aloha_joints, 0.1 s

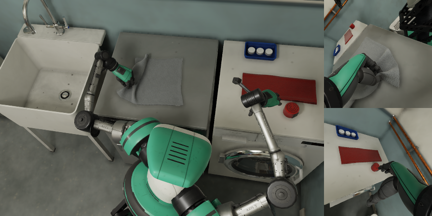R joints 131 20 -83 88 -101 93 -112, 562 17 224, 0 0 -100, 100 0 0, 96, tips 15 -12 123, 21 106 124, 4 106 125, -13 107 122, -28 104 102. L joints -54 48 91 95 115 -108 -86, 192 586 29, 0 1 -100, -53 85 1, 3, tips 14 -34 126, 21 -53 126, 4 -52 126, -12 -49 122, -28 -50 110. Torso joints 141. Camera -34 -316 1366, 20 44 -87, 82 -56 -10
[-0.941, 0.838, 1.589, 1.659, 2.012, -1.884, -1.493, 0.03, 0.014, -0.034, 0.126, 0.021, -0.053, 0.126, 0.004, -0.052, 0.126, -0.012, -0.049, 0.122, -0.028, -0.050, 0.110, 2.281, 0.342, -1.449, 1.538, -1.764, 1.618, -1.960, 1.00, 0.015, -0.012, 0.123, 0.021, 0.106, 0.124, 0.004, 0.106, 0.125, -0.013, 0.107, 0.122, -0.028, 0.104, 0.102, 0.141]

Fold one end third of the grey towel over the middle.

[-0.960, 0.824, 1.682, 1.768, 2.053, -1.887, -1.327, 0.00, 0.015, -0.042, 0.123, 0.021, -0.046, 0.124, 0.004, -0.047, 0.125, -0.012, -0.047, 0.122, -0.028, -0.049, 0.110, 2.268, 0.343, -1.449, 1.541, -1.771, 1.614, -1.959, 1.00, 0.015, -0.012, 0.123, 0.021, 0.106, 0.124, 0.004, 0.106, 0.125, -0.013, 0.107, 0.122, -0.028, 0.104, 0.102, 0.144]
